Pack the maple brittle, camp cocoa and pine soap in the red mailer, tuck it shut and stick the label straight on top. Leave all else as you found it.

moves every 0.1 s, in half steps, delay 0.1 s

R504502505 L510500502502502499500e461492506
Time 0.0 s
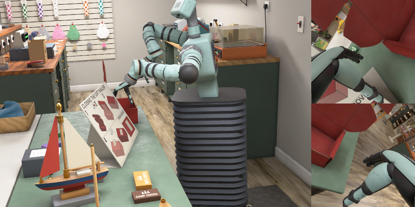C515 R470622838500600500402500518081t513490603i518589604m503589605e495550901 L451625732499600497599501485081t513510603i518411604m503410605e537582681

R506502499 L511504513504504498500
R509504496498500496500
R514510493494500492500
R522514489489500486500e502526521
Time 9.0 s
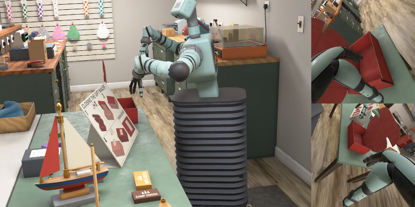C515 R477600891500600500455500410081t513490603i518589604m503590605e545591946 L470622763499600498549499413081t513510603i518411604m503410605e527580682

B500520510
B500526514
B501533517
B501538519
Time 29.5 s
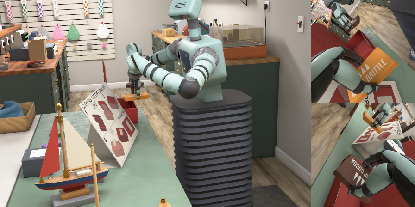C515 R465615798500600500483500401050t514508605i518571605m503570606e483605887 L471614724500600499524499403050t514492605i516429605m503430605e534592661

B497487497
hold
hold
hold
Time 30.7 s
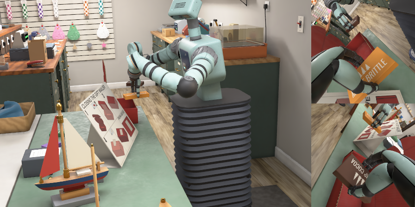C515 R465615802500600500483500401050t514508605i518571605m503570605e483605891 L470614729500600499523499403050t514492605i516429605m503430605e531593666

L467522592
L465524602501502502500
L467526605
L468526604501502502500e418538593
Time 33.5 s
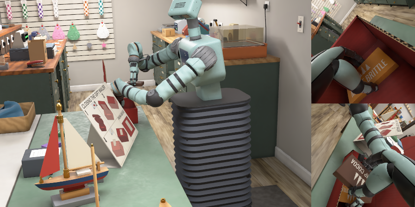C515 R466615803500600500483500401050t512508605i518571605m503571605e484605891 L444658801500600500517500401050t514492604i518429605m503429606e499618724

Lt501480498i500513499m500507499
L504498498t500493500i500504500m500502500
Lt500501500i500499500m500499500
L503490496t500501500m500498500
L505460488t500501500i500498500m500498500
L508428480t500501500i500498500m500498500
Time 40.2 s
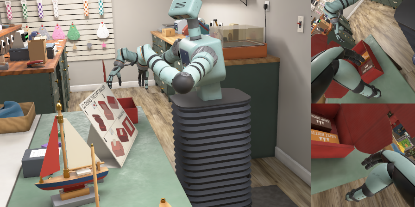C515 R432628846500600500429500430069t512499605i518580606m503580605e505608909 L480607743500600500530500404070t513502605i518420606m504420605e530588666

R484498526500524500500
R478496528500530500500
R476498527501530502500
R476498525501528502500
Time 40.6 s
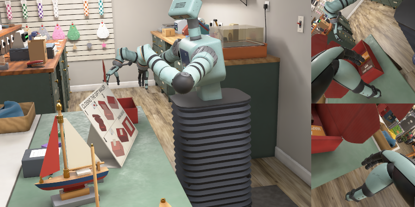C515 R426627852501600500416500445069t512499605i518580606m503580605e505606910 L480607743500600500530500404070t513502605i518420606m504420605e530588666

R477498522500526500500
R473498522500528500500
R465498524501532502500
R459498525501534502500
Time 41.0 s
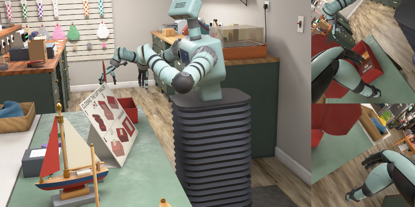C515 R420627856501600500407501462069t512499605i518580606m503580605e503605909 L480607743500600499530500404070t513502605i518420606m504420605e530588666

R460498524499532503500
R464498522499528503500e450514453
R464498522501526502500
R460498522501526502500
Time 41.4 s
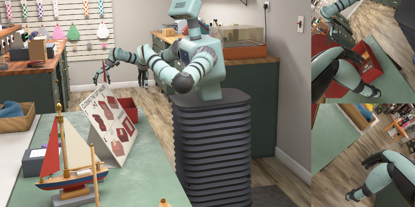C515 R411626861501600500401501484069t512499605i518580606m503580605e498605906 L480607743500600499530500404070t513502605i518420606m504420605e530588666

R448498521500530500500
R435496523500534500500
R434496523501534502500
R441496520501530502500
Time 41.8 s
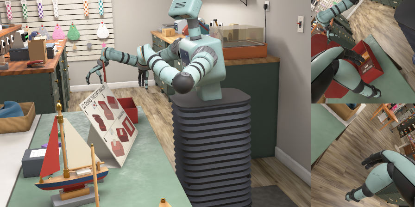C515 R397626866502600500400502507069t512499605i518580606m503580605e490604899 L480607743500600499530500404070t513502605i518420606m504420605e530588666

R468496511501518502500
hold
R507498501
hold
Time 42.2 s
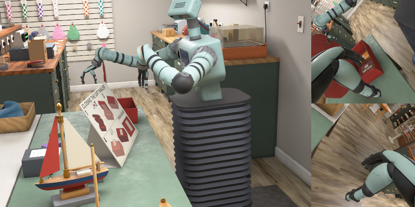C515 R390625868501600500402501518069t512499605i518580606m503580605e484602893 L480607743500600500530500404070t513502605i518420606m504420605e530588666

hold
hold
R504502498
R505502496
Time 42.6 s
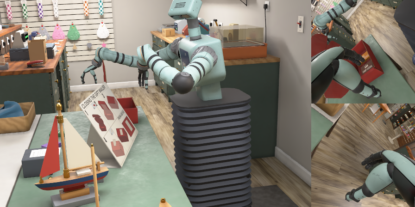C515 R390626868501600500402501518069t512499605i518580606m503580605e484602893 L480607743500600500530500404070t513502605i518420606m504420605e530588666

hold
hold
hold
B499497502
B498491508
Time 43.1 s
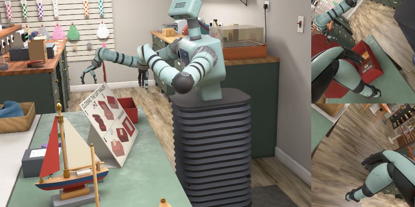C515 R390626867501600500402501518069t512499605i518580606m503580605e484602893 L480607743500600500530500404070t513502605i518420606m504420605e530588666

R506500504 B496484516
B494476523
B493468529
B491461536
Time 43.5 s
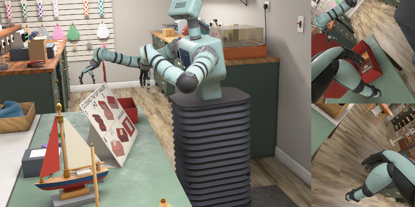C515 R387625865501600501401501513069t512499605i518580606m503580605e478602898 L484607746500600500535500406070t513502605i518420606m504420605e539588674

B490454542
B489449547
B488444552
B487439556
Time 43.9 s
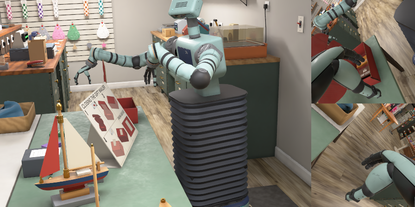C515 R379625862501600501400501499069t512499605i518580606m503580605e464602906 L491607757500600500547500412070t513502605i518420606m504420605e557588694

B487436559
B486434561
B486432563
B486431563
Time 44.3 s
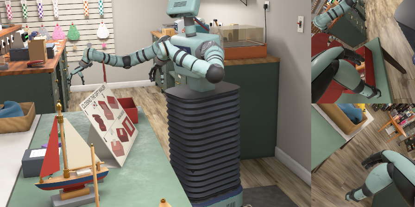C515 R371625857501600501401501483069t512499605i518580606m503580605e450602913 L498607771500600500560500420070t513502605i518420606m504420605e571588715

B486431563
B487433562
B487435560
B487439556
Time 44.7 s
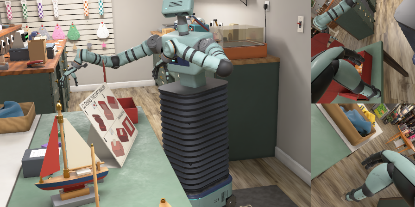C515 R361626848501600500407501463069t512499605i518580606m503580605e424602918 L504607792500600499576499435070t513502605i518420606m504420605e588588756

B488443552
B489448548
R507500483 B490454543
B491460538
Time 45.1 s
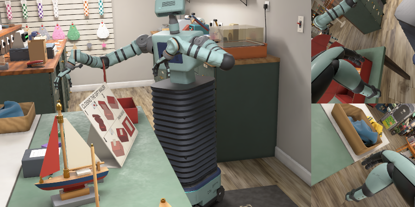C515 R355626841501600500413501450069t512499605i518580606m503580605e411602916 L504607805500600499585499447070t513502605i518420606m504420605e594589778

B492466531
B494474524
B495482517
B497489510
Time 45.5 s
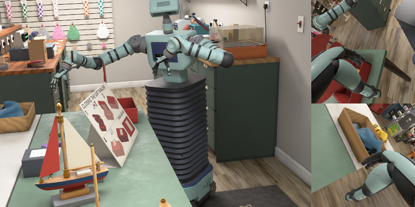C515 R352626835501600500419501441069t512499605i518580606m503580605e399602916 L504607815500600499590499456070t513502605i518420606m504420605e596589799

B500495505
R508496498 B501494506
B501487514
B502479524
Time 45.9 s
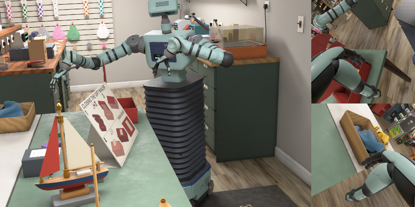C515 R352626831500600501421501439069t512499605i518580606m503580605e395602914 L505608815500600500591500458070t513502605i518420606m504420605e596589803

B504472532
R499502507 B505464540
B505457547
B506452554
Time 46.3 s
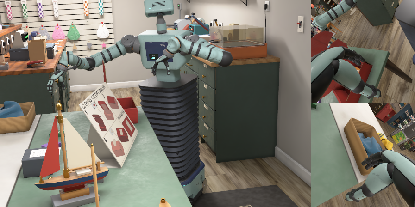C515 R350626822500600500426500432069t512499605i518580606m503580605e386602908 L503607820500600499594500466070t513502605i518420606m504420605e594589813

B508446560
R484510494 B509441566
B509437570
B510433574
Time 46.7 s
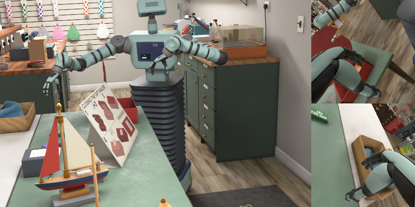C515 R348626800500600501440501420069t512499605i518580606m503580605e369602890 L499608826500600500599500484070t513502605i518420606m504420605e588590834

B510431576
B510431578
B511431578
B511431577
